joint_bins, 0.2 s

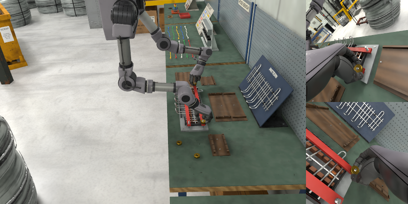R joints -9 -3 93 3 -46 -9, 419 -238 59, 0 0 -100, 99 12 0, 22, tips 15 28 124, 22 67 125, 5 64 124, -12 43 55, -28 40 51. L joints 26 2 52 29 -104 -134, 425 230 59, 0 -1 -100, 68 73 -1, 22, tips 15 -27 124, 22 -64 126, 5 -65 125, -12 -43 56, -28 -41 51. Torso joints 709. Base. Camera 214 -1455 955, -5 85 -52, 100 1 -7

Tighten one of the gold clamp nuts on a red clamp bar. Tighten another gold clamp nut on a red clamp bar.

128 128 128 128 128 128 20 127 128 128 128 128 128 128 129 128 128 128 128 128 128 128 128 128 128 128 128 128 19 128 128 128 128 128 128 128 128 128 128 128 128 128 128 128 128 128 128 128
